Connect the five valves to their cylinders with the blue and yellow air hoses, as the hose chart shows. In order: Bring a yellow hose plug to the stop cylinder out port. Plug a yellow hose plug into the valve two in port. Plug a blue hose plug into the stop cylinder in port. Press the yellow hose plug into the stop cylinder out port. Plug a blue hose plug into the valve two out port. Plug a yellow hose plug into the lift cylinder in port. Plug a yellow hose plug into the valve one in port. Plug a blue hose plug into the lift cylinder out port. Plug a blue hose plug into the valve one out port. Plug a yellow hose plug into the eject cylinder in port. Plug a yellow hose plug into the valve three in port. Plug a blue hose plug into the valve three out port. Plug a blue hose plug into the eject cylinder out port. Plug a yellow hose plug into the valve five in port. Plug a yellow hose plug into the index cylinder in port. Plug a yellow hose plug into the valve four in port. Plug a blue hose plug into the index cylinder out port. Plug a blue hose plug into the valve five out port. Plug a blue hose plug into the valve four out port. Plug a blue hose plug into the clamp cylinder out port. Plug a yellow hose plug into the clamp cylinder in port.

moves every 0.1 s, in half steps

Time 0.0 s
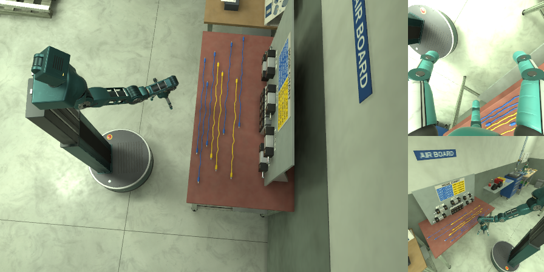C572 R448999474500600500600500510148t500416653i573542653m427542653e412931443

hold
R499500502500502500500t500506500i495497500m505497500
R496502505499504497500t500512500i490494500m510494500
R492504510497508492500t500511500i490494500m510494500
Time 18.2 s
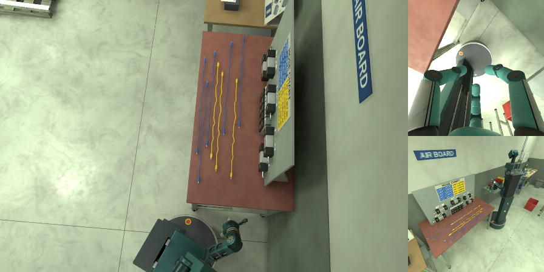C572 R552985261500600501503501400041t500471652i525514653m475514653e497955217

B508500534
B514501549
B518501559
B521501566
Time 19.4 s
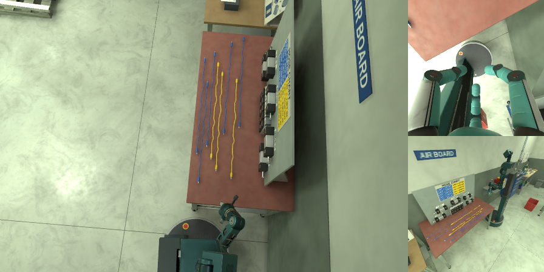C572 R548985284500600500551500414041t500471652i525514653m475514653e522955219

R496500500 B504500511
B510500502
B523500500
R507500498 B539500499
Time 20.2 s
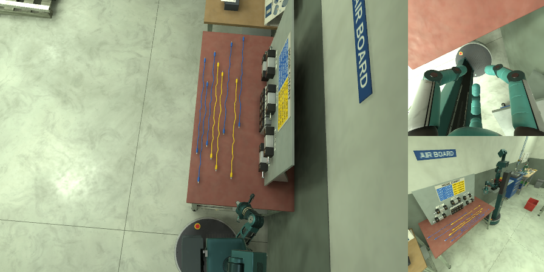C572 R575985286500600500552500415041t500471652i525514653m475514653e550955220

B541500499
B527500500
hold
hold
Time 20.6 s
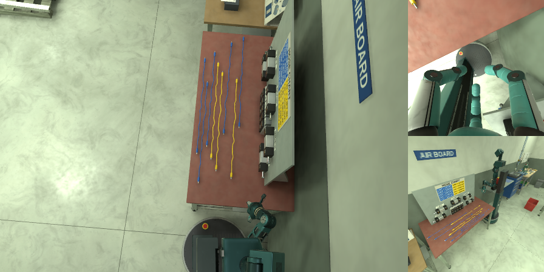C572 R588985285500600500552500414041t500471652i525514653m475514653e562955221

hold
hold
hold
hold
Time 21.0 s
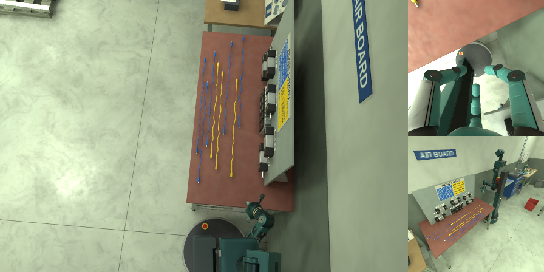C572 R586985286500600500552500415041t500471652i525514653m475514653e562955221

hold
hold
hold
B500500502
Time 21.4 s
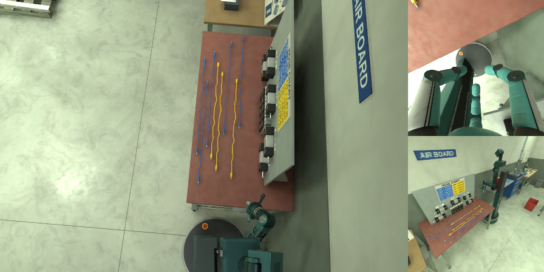C572 R586985286500600500552500415041t500471652i525514653m475514653e562955221

B503500512
B509500529
B514501546
B517501557
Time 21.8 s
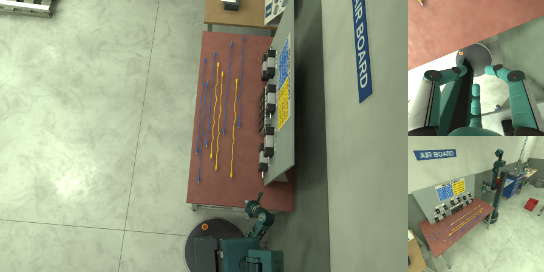C572 R584985289500600501558500419041t500471652i525514653m475514653e565955222

B517501559
R499500502 B516501553
B512500539
B506500520
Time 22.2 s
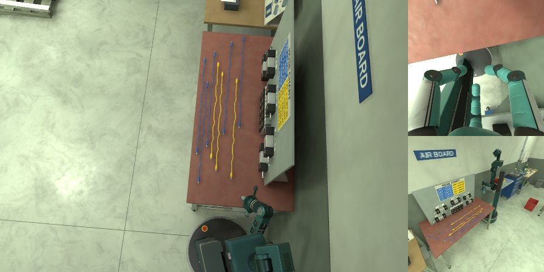C572 R581985295500600500570500429041t500471652i525514653m475514653e572955226

B503500500
B504500480
B509500461
R504500500 B513499446
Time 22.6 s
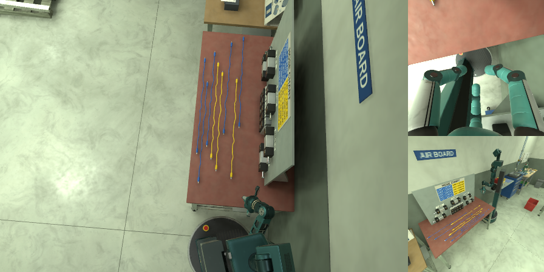C572 R585985294501600500567500426041t500471652i525514653m475514653e574955226

B515499435
R507502498 B516499432
B516499435
B514499442
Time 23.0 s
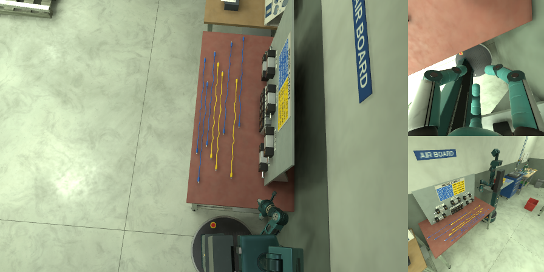C572 R605985288500600500552500414041t500471652i525514653m475514653e580955223

B511499456
R497498501 B507500473
hold
R499500504
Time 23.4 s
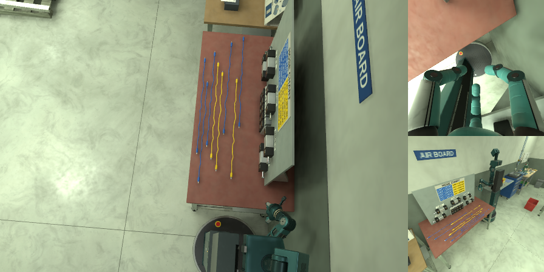C572 R614985284500600500544500410041t500471652i525514653m475514653e583955222

hold
hold
hold
hold
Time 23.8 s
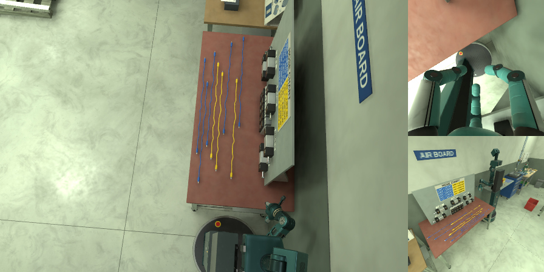C572 R613985284500600500544500410041t500471652i525514653m475514653e583955222

R507496503
R512490509
R520480514502500501500
R529472520504500500500
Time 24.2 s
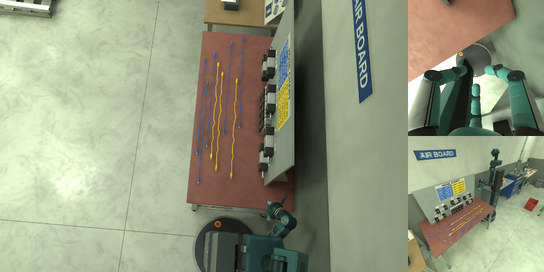C572 R615983286500600501544501410041t500471652i525514653m475514653e585955225

R537468527
R541464531504500500500
R544462536
R543464538504502501500
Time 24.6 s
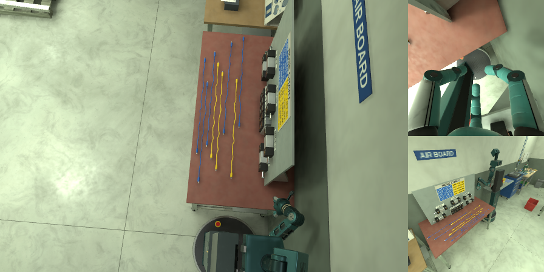C572 R623977291500600504544503410041t500471652i525514653m475514653e593955234

R541464542
R538464545503500499500
R535466548
R534468550503500499500
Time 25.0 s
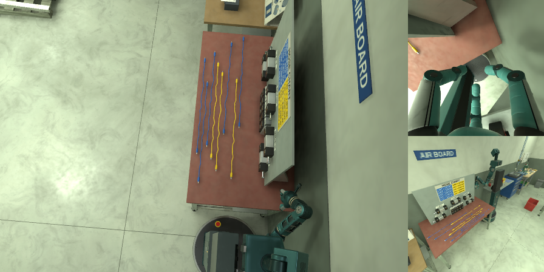C572 R631969301500600506544505410041t500471652i525514653m475514653e603951244

R533468552
R533468554502500501500
R529470557
R522476558503500499500
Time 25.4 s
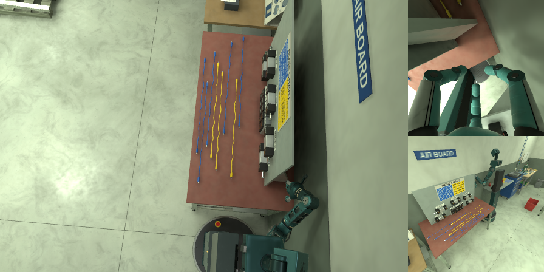C572 R639962313500600506544506410041t500471652i525514653m475514653e612946255

R517482560
R513486561
R511488565501500498500
R509488566
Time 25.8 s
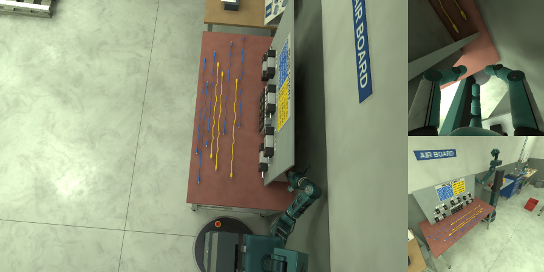C572 R641959325500600507543506410041t500471652i525514653m475514653e616940264

R509492566501500496500
R508494568
R507498569
R505498571
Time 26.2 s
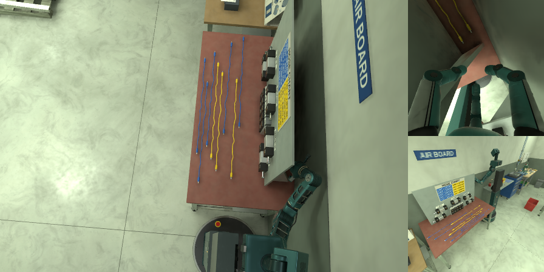C572 R643957341502600507544505410041t500471652i525514653m475514653e618933274

R505502571
R505506571
R507510565
R509512559
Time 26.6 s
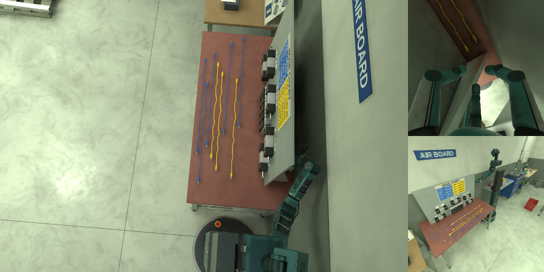C572 R644958354502600507544505410041t500471652i525514653m475514653e619925283

R507518548
R504528538
R505544532503500499500
R505556526503500497500
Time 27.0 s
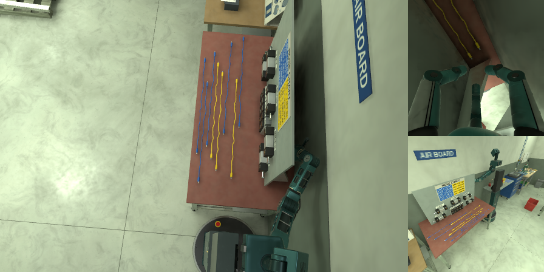C572 R645965365502600507544505410041t500471652i525514653m475514653e620918288

R505560519
R505560515503500497500
R505544509
R503528503
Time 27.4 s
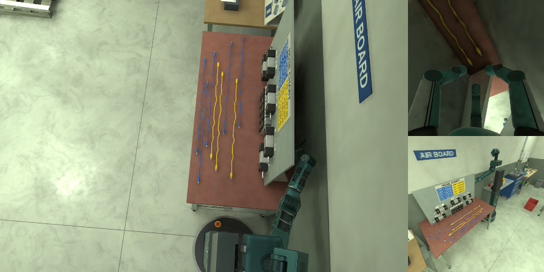C572 R646976368504600508544506410041t500471652i525514653m475514653e620915290

R504514501
hold
hold
hold
R498502499
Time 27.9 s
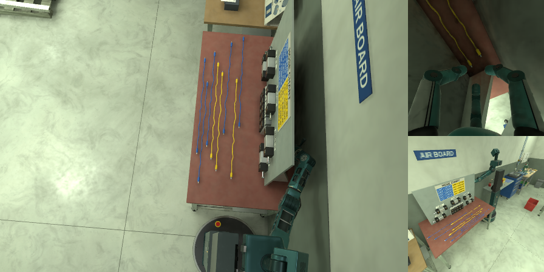C572 R647978368504600509544506410041t500471652i525514653m475514653e621915290

R498512499e499514497
R500524500e498528499
R501536498e500540500
R502544501e500542500
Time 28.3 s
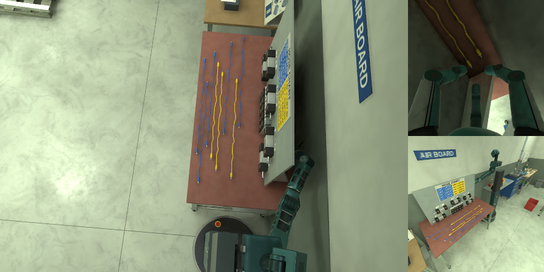C572 R646982368504600509544506410041t500471652i525514653m475514653e621920290

R500554500e500544500
R500556500e500544500
R500548500e500546500
R500546500e500546500
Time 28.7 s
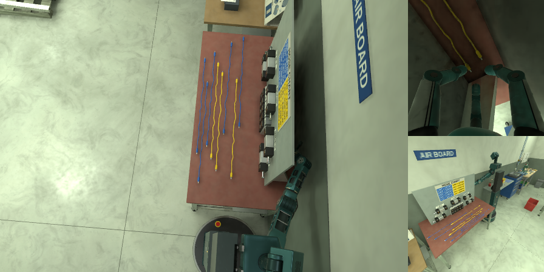C572 R647994368504600509544506410041t500471652i525514653m475514653e621929290

R500544500e500546500
R500544500e498546499
R500546500e500546500
R500546500e500546500
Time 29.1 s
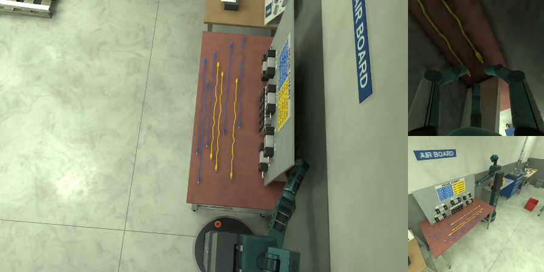C572 R647999368504600509544506410041t500471652i525514653m475514653e621939290

R500544500e500546500
R500544500e500546500
R500546500e498546499
R500546500e500546500
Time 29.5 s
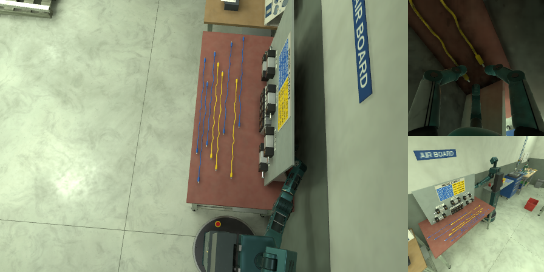C572 R647999368504600509544506410041t500471652i525514653m475514653e621948290

R500540500e499548497
R500530500e499548497
R501520498
hold
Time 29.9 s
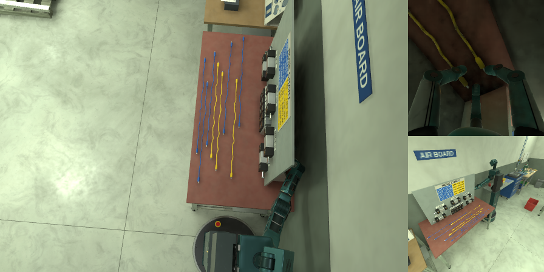C572 R647999369504600509544506410041t500471652i525514653m475514653e621957290

hold
hold
hold
R502506501503500499500
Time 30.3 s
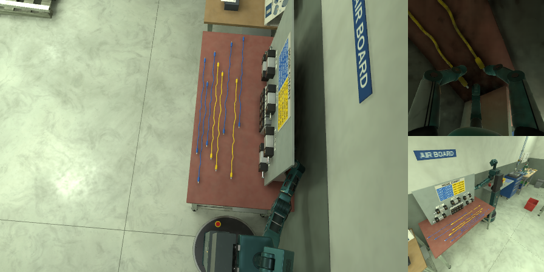C572 R647999368504600509544506410041t500471652i525514653m475514653e621957290

R505510504504500500500
R509514504506500500500
R511514504509500499500
R507516503507500498500
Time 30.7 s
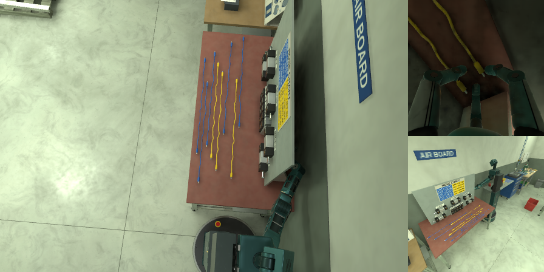C572 R649999369504599514544511411041t500471652i525514653m475514653e621957289

R505512504504500500500
hold
R502502501503500499500
hold
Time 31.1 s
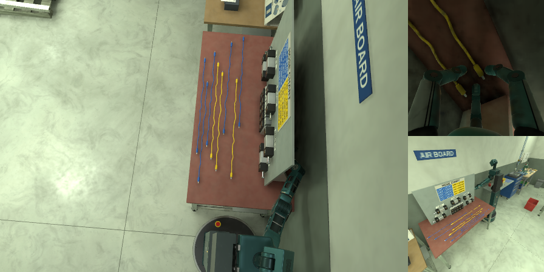C572 R649999370505599516544512411041t500471652i525514653m475514653e622957289

hold
hold
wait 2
R498502499e500506500
R498504499
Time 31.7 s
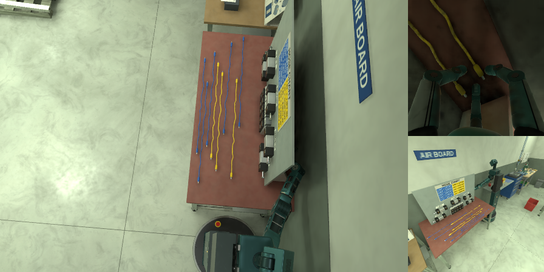C572 R649999370505599516544512411041t500471652i525514653m475514653e622958288

R500506500e500508500
R500506500
R500506500e502510501
R500506500
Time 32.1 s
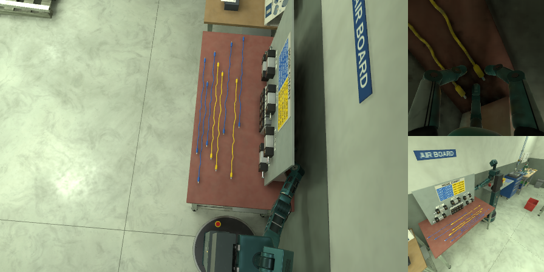C572 R649999370505599516544512411041t500471652i525514653m475514653e622960288

R500508500e502508501
R500510500e502510501
R500510500e502512501
R500508500e502510501
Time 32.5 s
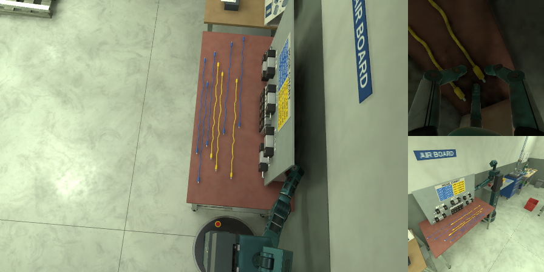C572 R649999370505599516544512411041t500471652i525514653m475514653e622962288

R500508500e502510501
R500510500e502512501
R500512500
R500500500
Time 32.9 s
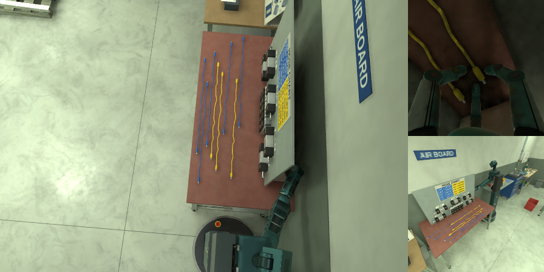C572 R649999370505599516544512411041t500471652i525514653m476514652e622963289

Rm499501500
R500500500
hold
hold
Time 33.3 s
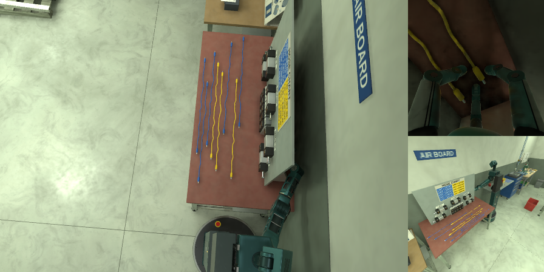C572 R649999370505599516544512411042t500471652i525514653m475515652e621964288

R500500500497500501500t500502500i499499500m501499500
Rt500504499i494496498m505497499
R501502503495500502500t500513495i483490492m516491493e510460519
R502504501491500501500t500516494i479488490m520489491
